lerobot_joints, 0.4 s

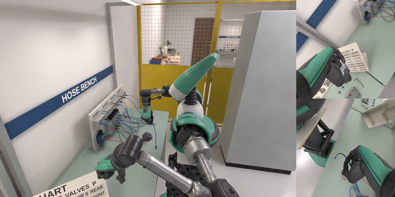R joints 72 61 -60 134 104 -92 -4, 259 -139 243, -25 -33 -91, 10 92 -37, 0, tips 17 41 106, 20 49 107, 7 45 63, -10 43 56, -22 42 51. L joints 113 114 -75 111 -69 91 158, 291 480 381, 0 0 -100, -90 43 0, 10, tips 18 -29 106, 18 -65 107, 6 -43 74, -10 -40 65, -21 -39 59. Torso joints 338. Base. Camera 85 887 886, 18 -90 -40, -98 -19 -1
{"right_j1.pos": 72.2, "right_j2.pos": 60.7, "right_j3.pos": -60.2, "right_j4.pos": 134.5, "right_j5.pos": 104.3, "right_j6.pos": -91.7, "right_j7.pos": -4.2, "right_grip.pos": 0, "right_thumb_x.pos": 17.0, "right_thumb_y.pos": 40.6, "right_thumb_z.pos": 106.2, "right_index_x.pos": 19.5, "right_index_y.pos": 48.9, "right_index_z.pos": 107.3, "right_middle_x.pos": 6.7, "right_middle_y.pos": 44.8, "right_middle_z.pos": 62.9, "right_ring_x.pos": -9.8, "right_ring_y.pos": 42.7, "right_ring_z.pos": 55.7, "right_little_x.pos": -21.9, "right_little_y.pos": 41.9, "right_little_z.pos": 50.8, "left_j1.pos": 113.0, "left_j2.pos": 113.6, "left_j3.pos": -74.8, "left_j4.pos": 111.3, "left_j5.pos": -69.1, "left_j6.pos": 90.6, "left_j7.pos": 158.0, "left_grip.pos": 11, "left_thumb_x.pos": 17.6, "left_thumb_y.pos": -28.9, "left_thumb_z.pos": 106.0, "left_index_x.pos": 17.6, "left_index_y.pos": -65.5, "left_index_z.pos": 107.5, "left_middle_x.pos": 6.0, "left_middle_y.pos": -43.1, "left_middle_z.pos": 74.2, "left_ring_x.pos": -9.6, "left_ring_y.pos": -40.4, "left_ring_z.pos": 65.5, "left_little_x.pos": -21.1, "left_little_y.pos": -38.9, "left_little_z.pos": 59.3, "t1.pos": 338.5, "forward.pos": 0.0, "left.pos": 0.0, "turn_left.pos": 0.0}

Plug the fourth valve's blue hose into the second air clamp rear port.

{"right_j1.pos": 68.0, "right_j2.pos": 53.0, "right_j3.pos": -65.2, "right_j4.pos": 134.5, "right_j5.pos": 89.0, "right_j6.pos": -80.5, "right_j7.pos": 15.3, "right_grip.pos": 0, "right_thumb_x.pos": 21.1, "right_thumb_y.pos": 60.5, "right_thumb_z.pos": 92.1, "right_index_x.pos": 24.6, "right_index_y.pos": 30.9, "right_index_z.pos": 92.2, "right_middle_x.pos": 6.7, "right_middle_y.pos": 44.8, "right_middle_z.pos": 62.8, "right_ring_x.pos": -9.9, "right_ring_y.pos": 42.1, "right_ring_z.pos": 55.9, "right_little_x.pos": -21.4, "right_little_y.pos": 41.5, "right_little_z.pos": 51.4, "left_j1.pos": 113.0, "left_j2.pos": 113.7, "left_j3.pos": -74.9, "left_j4.pos": 111.3, "left_j5.pos": -69.0, "left_j6.pos": 90.6, "left_j7.pos": 157.9, "left_grip.pos": 11, "left_thumb_x.pos": 17.2, "left_thumb_y.pos": -28.3, "left_thumb_z.pos": 106.3, "left_index_x.pos": 17.2, "left_index_y.pos": -65.8, "left_index_z.pos": 107.3, "left_middle_x.pos": 6.0, "left_middle_y.pos": -43.2, "left_middle_z.pos": 74.4, "left_ring_x.pos": -9.6, "left_ring_y.pos": -40.5, "left_ring_z.pos": 65.0, "left_little_x.pos": -20.9, "left_little_y.pos": -38.9, "left_little_z.pos": 59.3, "t1.pos": 338.5, "forward.pos": 0.2, "left.pos": 0.0, "turn_left.pos": 0.0}
